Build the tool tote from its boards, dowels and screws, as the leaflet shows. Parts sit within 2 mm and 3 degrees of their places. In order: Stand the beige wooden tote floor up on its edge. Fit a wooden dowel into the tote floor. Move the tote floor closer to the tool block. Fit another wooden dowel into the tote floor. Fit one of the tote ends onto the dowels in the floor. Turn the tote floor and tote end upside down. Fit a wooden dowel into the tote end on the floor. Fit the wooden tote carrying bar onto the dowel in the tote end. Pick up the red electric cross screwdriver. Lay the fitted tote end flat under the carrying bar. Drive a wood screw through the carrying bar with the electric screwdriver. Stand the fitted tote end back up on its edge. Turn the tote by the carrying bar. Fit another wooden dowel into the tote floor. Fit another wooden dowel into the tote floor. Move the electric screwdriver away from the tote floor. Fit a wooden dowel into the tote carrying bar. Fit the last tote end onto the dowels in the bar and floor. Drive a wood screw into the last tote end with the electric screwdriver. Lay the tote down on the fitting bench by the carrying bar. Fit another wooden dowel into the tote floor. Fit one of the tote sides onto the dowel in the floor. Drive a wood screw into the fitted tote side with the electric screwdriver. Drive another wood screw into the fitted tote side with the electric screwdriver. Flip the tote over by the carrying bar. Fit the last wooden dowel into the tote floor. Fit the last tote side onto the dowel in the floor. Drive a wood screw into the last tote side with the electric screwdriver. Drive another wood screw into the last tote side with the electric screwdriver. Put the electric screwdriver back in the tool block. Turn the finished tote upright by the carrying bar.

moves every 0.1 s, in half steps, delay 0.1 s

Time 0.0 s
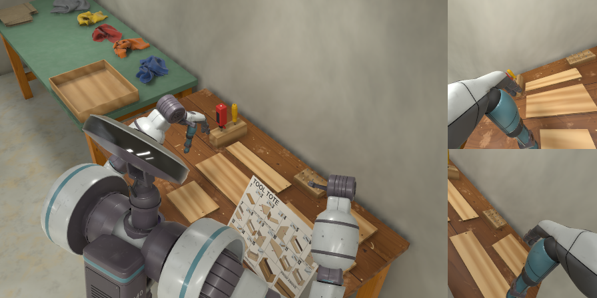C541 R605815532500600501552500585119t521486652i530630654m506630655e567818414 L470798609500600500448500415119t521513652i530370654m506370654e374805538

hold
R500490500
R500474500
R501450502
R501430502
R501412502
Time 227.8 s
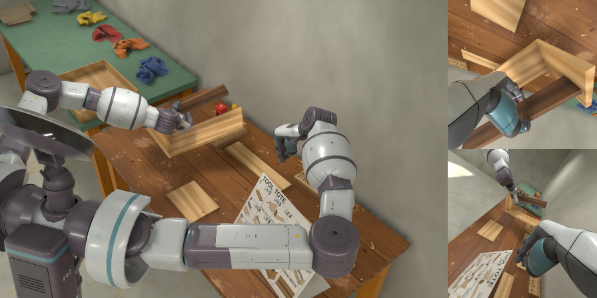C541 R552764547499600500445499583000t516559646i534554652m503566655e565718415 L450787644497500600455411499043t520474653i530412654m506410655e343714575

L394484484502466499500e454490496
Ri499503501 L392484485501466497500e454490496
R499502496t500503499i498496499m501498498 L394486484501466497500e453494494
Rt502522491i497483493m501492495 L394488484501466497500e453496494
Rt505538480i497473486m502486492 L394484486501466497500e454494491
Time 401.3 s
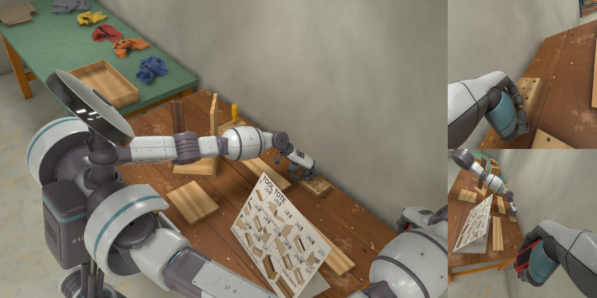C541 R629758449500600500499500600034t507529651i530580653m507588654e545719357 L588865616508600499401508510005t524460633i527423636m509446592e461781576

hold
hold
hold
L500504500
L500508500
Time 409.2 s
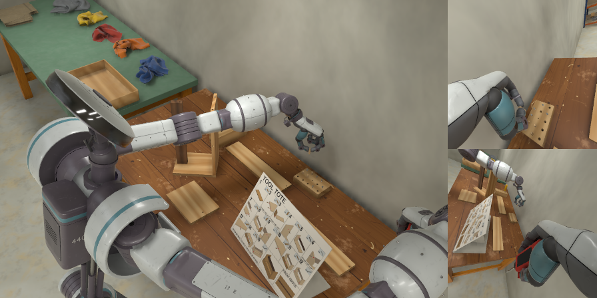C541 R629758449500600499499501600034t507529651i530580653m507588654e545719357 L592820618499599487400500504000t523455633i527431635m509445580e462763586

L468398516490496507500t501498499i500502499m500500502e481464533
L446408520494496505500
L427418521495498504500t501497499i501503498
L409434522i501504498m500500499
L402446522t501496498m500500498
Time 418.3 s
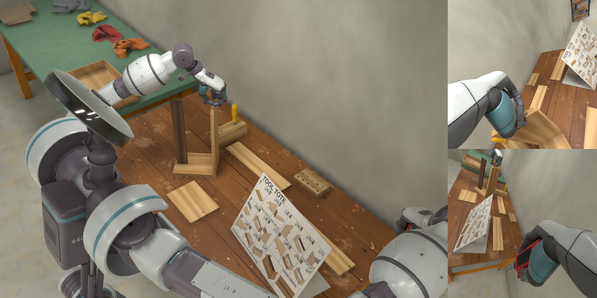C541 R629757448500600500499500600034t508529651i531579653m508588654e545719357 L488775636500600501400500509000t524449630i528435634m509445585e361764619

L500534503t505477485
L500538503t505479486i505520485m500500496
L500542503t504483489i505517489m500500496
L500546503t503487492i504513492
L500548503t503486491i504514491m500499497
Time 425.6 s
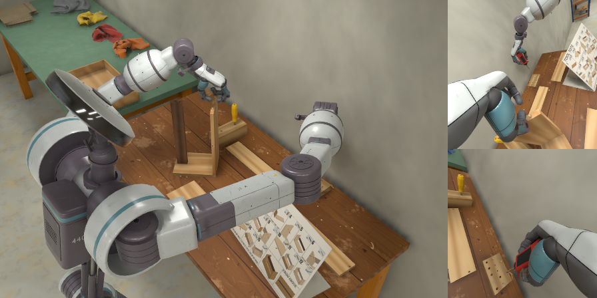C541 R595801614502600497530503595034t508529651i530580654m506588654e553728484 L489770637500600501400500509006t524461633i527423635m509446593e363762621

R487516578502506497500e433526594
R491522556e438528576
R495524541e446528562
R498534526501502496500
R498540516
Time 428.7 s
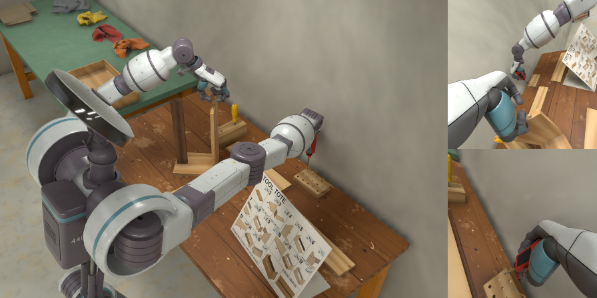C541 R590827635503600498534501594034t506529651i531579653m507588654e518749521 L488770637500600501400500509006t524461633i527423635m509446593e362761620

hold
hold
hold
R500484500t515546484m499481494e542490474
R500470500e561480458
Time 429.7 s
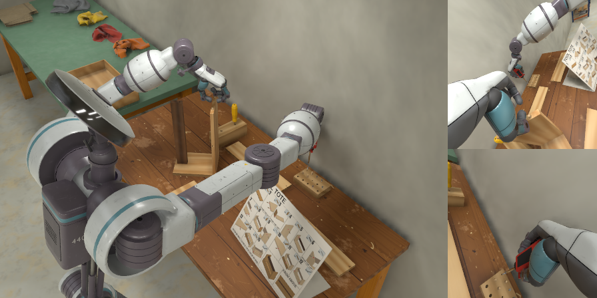C541 R591818634504600497534501594034t505530651i531579653m508589654e530744512 L489770637500600501400500509006t524461633i527423635m509446593e362762620

Re504494498
hold
Rt515546484
hold
R498496499
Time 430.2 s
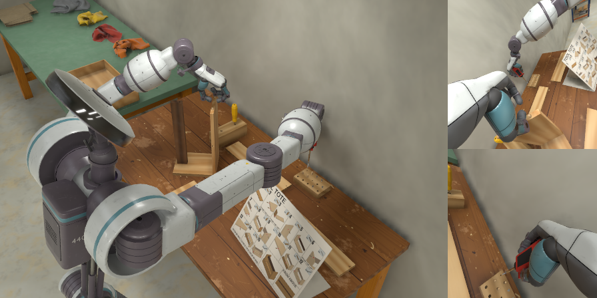C541 R591816635503600497534501594034t506529651i531579653m508588654e531742512 L489770637500600501400500509006t524461633i527423635m509446593e362762620

R498488499 L507494498500498500500
R500470500 L525484493500496500500
R502454487 L544472488500494500500
R502448464499502502500 L562464484500492500500
R505450436t516547484 L574454480501490498500
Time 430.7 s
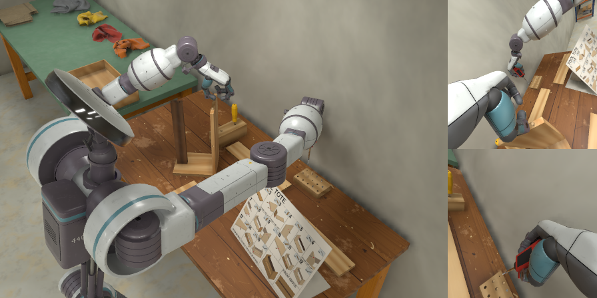C541 R591810633504600497534501594034t506529651i531579653m508588654e534739509 L494766636500600500400500506006t524461633i527423635m509446593e368761621

R502448414500502503500e591438383 L587444477501488498500
R501448398502504501500e587436375 L593440475501486498500
R499448394500504503500e573440375 L598440475501484498500
R500450396500504503500e557448383 L599448477502484497500
R500452396499504504500e546454387 L604466477502484497500
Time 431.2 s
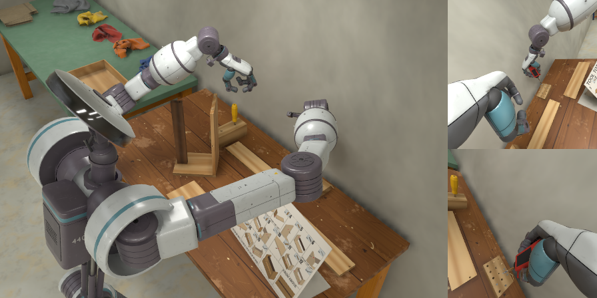C541 R591796608504600498537501593034t508529652i531580653m508588654e558721474 L520751629501600500400501492006t524461633i527423635m509446593e397756622

R502450397499504504500e538458389 L610486479502484497500
R500448396e531460391 L609514481502484497500
R500450396500504503500e525464392 L605540483502484497500
R501448398500504503500e517466393 L597560487502484497500
R501448398t513547483m499482494e512470397 L590570489502484497500
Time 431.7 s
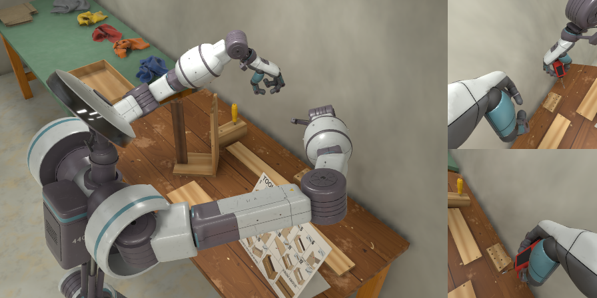C541 R591785585503600499540500592034t508529652i531580653m508588654e565713452 L545754625502600501402502480006t524461633i527423635m509446593e416754618

R499448397499504502500e507472396 L586578491502484497500
R500450396498504503500e505478396 L586582491502486497500
R502450397498504503500e499480397 L588582493502486497500
R503448398500504503500e493480398 L588580493502486497500
R502448397500504503500 L586578492504486495500
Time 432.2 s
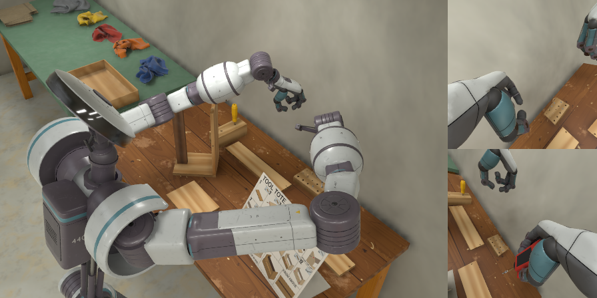C541 R591772556502600499543500590034t508529652i531580653m508588654e566706419 L570775622503600501406503466006t524461633i527423635m509446593e436760608

R500448396499504502500 L582584491504486495500
R500450396499504502500 L575592493502484497500
R501448398499504502500 L567598497502484497500
R502448397499504502500e474494404 L552604504502484497500e536528462
R501448398499504502500e470496406 L535614506502484497500e521534468
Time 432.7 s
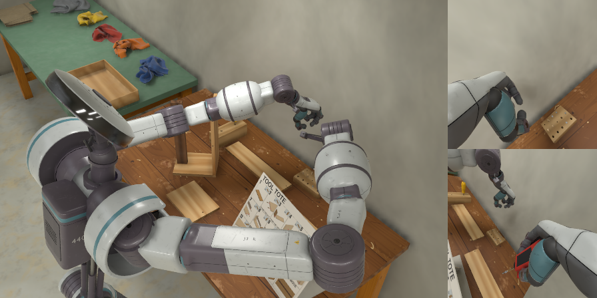C541 R592760533501600500546500589034t508529652i531580653m507588654e563705398 L587795621504600502411505455006t524461633i527423635m509446593e448764598

R499448397e468502409 L513616512502484497500
R499448400499502502500e465504412 L500618513502484497500
R500452406500504503500 L491618516504486495500
R502462420 L485626516502486497500
R503470442499502502500t512547483 L484622518502486497500
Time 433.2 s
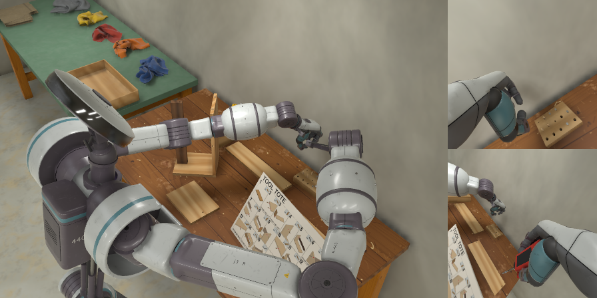C541 R591749508500600501549499587034t508529652i531580653m507588654e554706375 L590824623506600504418507444006t524461633i527423635m509446593e451774590

R502478464 L489616514501488498500
R500490483 L490612510501492498500
L492598507
L495574504
L497546500e508504486
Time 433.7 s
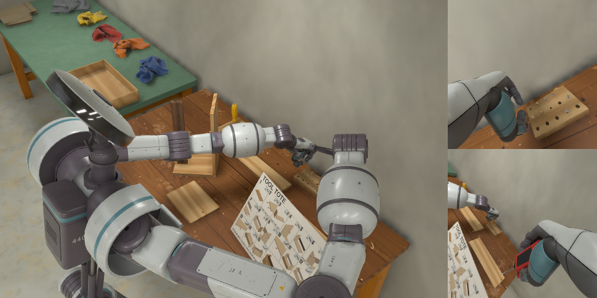C541 R592745501500600500549500587034t508529651i531579653m507588654e551708368 L588852626506600504422508438006t524461633i527423635m509446593e452785582

L497522500e504498495
Le503498500
L498504499
hold
L500504500500498500500
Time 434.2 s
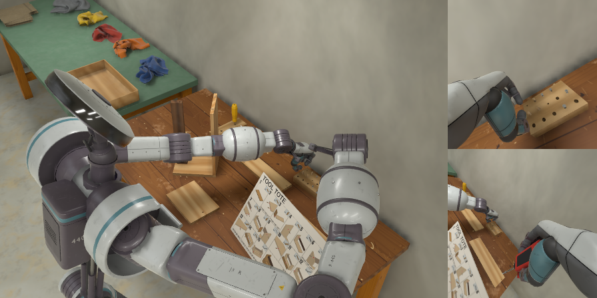C541 R592746501500600500549500587034t508529651i531579653m507588654e551707368 L588855626507600505422508438006t524461633i527423635m509446593e453784581

L498518499
L498534496
L500538497502500501500
L501534498
L500530500
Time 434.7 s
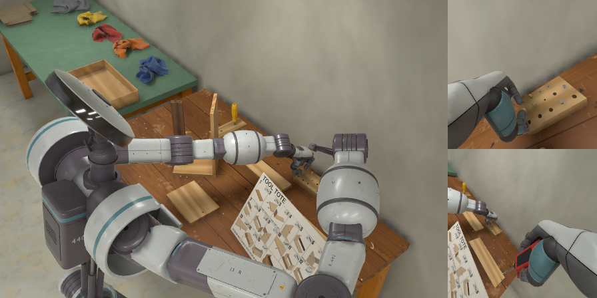C541 R592746501500600500549500587034t508529651i531579653m507588654e551707368 L588861626506600505423508437006t524461633i527423635m509446593e454785579

L497526500
L498514499
hold
Lt500500501
L500502500
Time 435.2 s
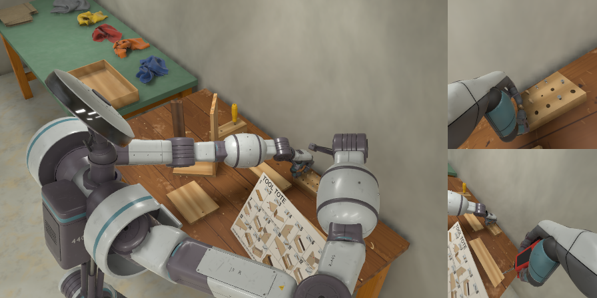C541 R592745501500600500549500587034t508529651i531579653m507588654e551707368 L588865626506600505423508437005t524460632i527423635m509446593e456786576

hold
hold
L500504500
hold
hold
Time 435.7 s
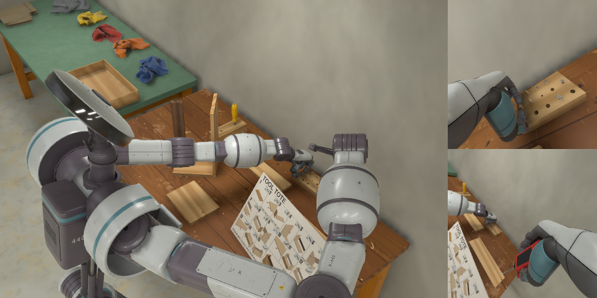C541 R592745501500600500549500587034t508529651i531579653m507588654e551707368 L588865626506600505423508437005t524460633i527423635m509446593e456786576

L500504503t501501502
hold
hold
L500504500
Lt500497500i500503500
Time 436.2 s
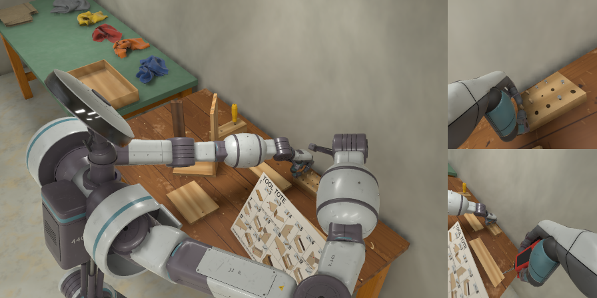C541 R592745501500600500549500587034t508529651i531579653m507588654e551707368 L588865626506600505423508437005t524460633i527423635m509446593e456786576

Lt500496500i500505500
Lt500496500
Lt500497500i501505500
Lt500497500i500500499
Li500499500
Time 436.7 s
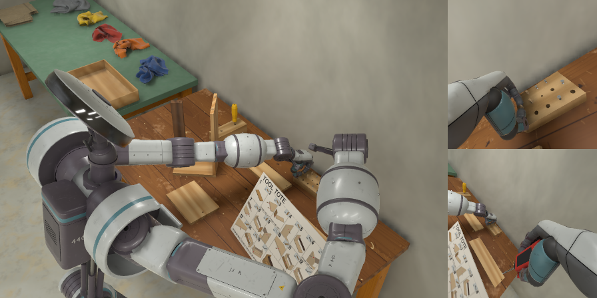C541 R592745501500600500549500587034t508529651i531579653m507588654e551707368 L588865626506600505423508437000t524456633i527428636m509446593e456786576

L500502500t500497500
Lt500497500
hold
Lt500501500
Lt500500499i500503499m500500499
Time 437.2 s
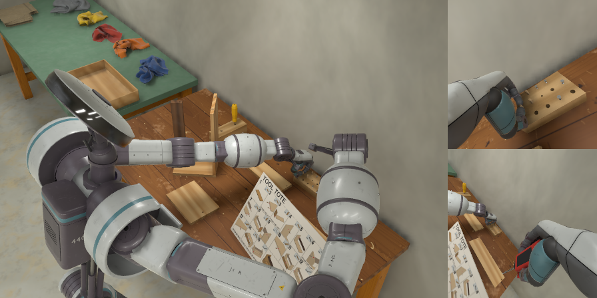C541 R592745501500600500549500587034t508529651i531579653m507588654e551707368 L588865626506600505423508437000t524452633i527426635m509446593e456786576

Lt501498499i501505498m500500496
Lt501496498
Lm500500496
Li501504498m500500496
Lm500500496
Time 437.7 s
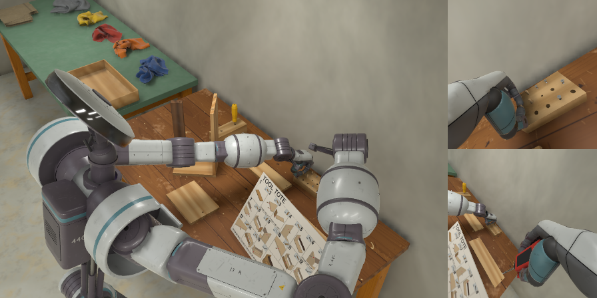C541 R592745501500600500549500587034t508529651i531579653m507588654e551707368 L588866626506600505423508437000t524452632i527428635m509446589e456786576

Lm500500496
Lm500500496
hold
Lm500500496
hold
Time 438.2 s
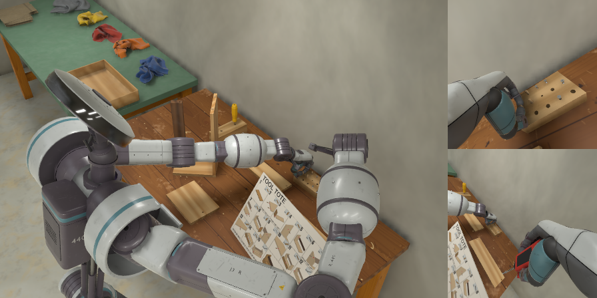C541 R592745501500600500549500587034t508529651i531579653m507588654e551707368 L588866626506600505423508437000t524452632i528429635m509446583e456786576

L498496499
L498494499m500499498
hold
Rt511547483i498474489
hold
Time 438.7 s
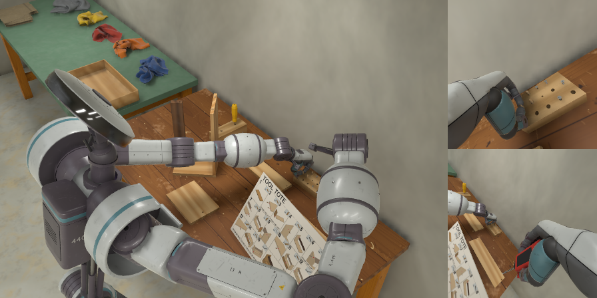C541 R592745501500600500549500587034t507529651i531579653m507588654e551707368 L588865626506600506423508437000t524452632i528429635m509445579e456786577

hold
L500490500
L498478499
L500470500
L498470499
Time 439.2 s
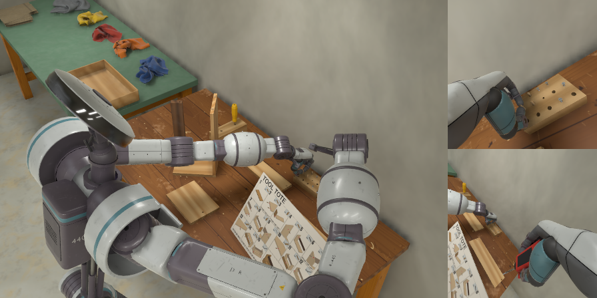C541 R592745501500600500549500587034t506529651i529580653m507588654e551707368 L588862626506600506423508437000t524452632i528429635m509445579e455786578

L500464500
R500498500 L501456498
L508436486499502502500e489484524
L510418473499506502500e491480528
L514404461500512503500
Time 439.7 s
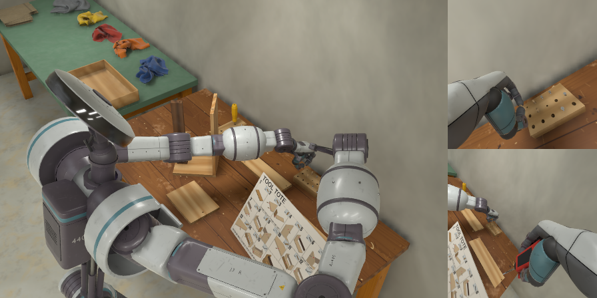C541 R592745501500600500549500587034t506529651i529580653m507588654e551707368 L589850624506600505422508438000t524452632i528429635m509445579e452785582

L517400453500514503500
L520396450500514503500
L520398450499512504500
L521400451499514504500e518460509
L521398451500514503500e521454508
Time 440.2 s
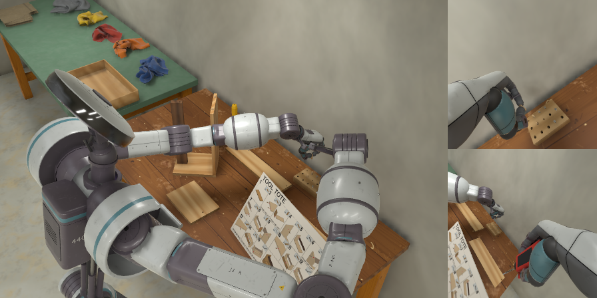C541 R592745501500600500549500587034t506529651i529580653m507588654e551707368 L593824612504600506416507447000t524452632i528429635m509445579e452779586

Rt514547483 L519398451502514504500e522454507
L517396450499514504500
L513398452499514504500
L506396455500514503500
L479402465500516503500
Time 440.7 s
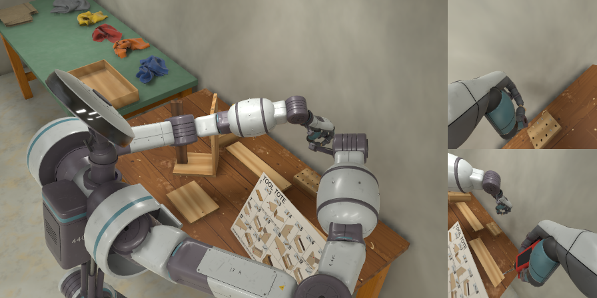C541 R592745501500600500549500587034t506529651i529580653m507588654e551707368 L597798600503600507409505458000t524452632i528429635m509445579e458768588

L448414476500516503500
L418434494498514503500e441494556
L400454508498512503500
L389474519498512503500
L387482521496512502500
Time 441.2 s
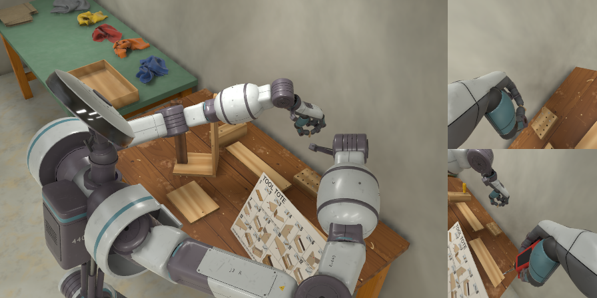C541 R592746501500600500549500587034t506529651i529580653m507588654e551708368 L580781597502600507405505470000t524452632i528429635m509445579e448764598

L386484523496510502500
L395486521498508503500
L430492513498506503500
hold
hold
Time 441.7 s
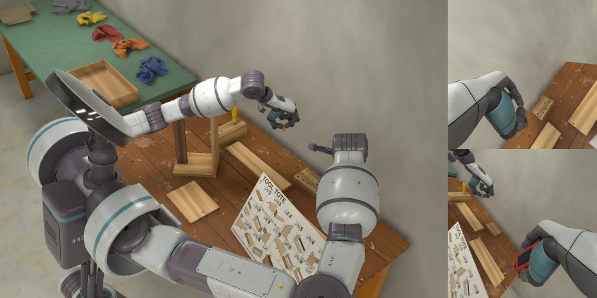C541 R591745501500600500549500587034t506529651i529580653m507588654e551708368 L557777601503600506403504477000t524452632i528429635m509445579e426769609

hold
hold
hold
L496498502
L496498502
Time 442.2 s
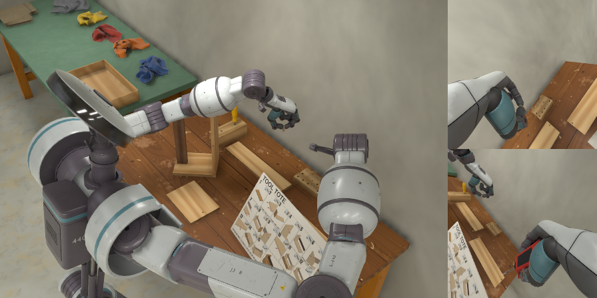C541 R592745501500600500549500587034t506529651i529580653m507588654e551708368 L557777601502600505403503477000t524452632i528429635m509445579e426769609

hold
hold
L500502500
hold
L474496505500502500500
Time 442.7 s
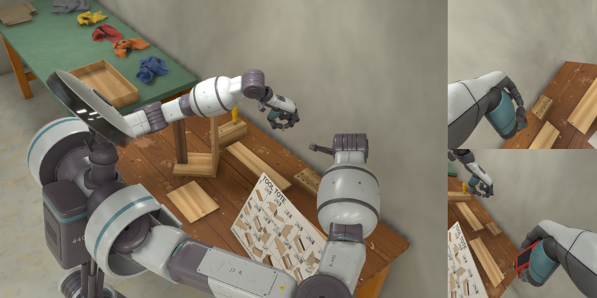C541 R592745501500600500549500587034t506529651i529580653m507588654e551708368 L557777601502600505403503477000t524452632i528429635m509445579e426769609

L433490513500506500500
L399484519500510500500e407500535
L385482521500510500500e395496534
L383480523497510500500
L387484521496510502500
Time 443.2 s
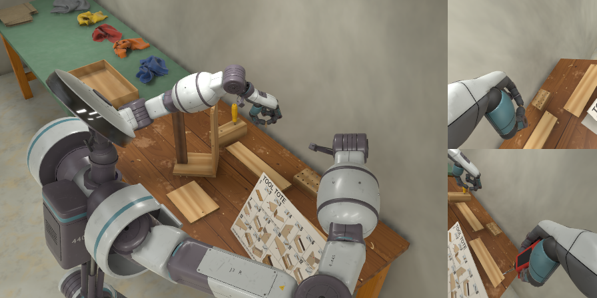C541 R592745501500600500549500587034t506529651i529580653m507588654e551708368 L537774605503600506402504483000t524452632i528429635m509445579e410769615

L390484521498510503500
L390484521499510502500
L387482521499510502500
L385482521498512503500
L386482523498512503500
